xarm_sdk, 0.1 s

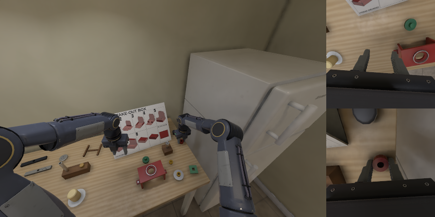R 623 -146 15, 0 0 -100, 35 -93 0, 34. L 422 222 189, 0 0 -100, 3 -100 0, 48. Base. Camera 61 -1 744, 80 -1 -60, -1 -100 0
right.set_servo_cartesian([623.4, -145.9, 15.4, 179.9, 0.1, 20.8])
right.set_gripper_position(264)
left.set_servo_cartesian([422.0, 222.2, 189.3, -179.8, 0.0, 1.5])
left.set_gripper_position(372)
base.move(0.0, 0.0, 0.0)

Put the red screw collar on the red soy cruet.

right.set_servo_cartesian([623.6, -146.7, 25.5, 179.9, 0.1, 20.8])
right.set_gripper_position(0)
left.set_servo_cartesian([422.0, 222.3, 189.3, -179.7, 0.0, 1.5])
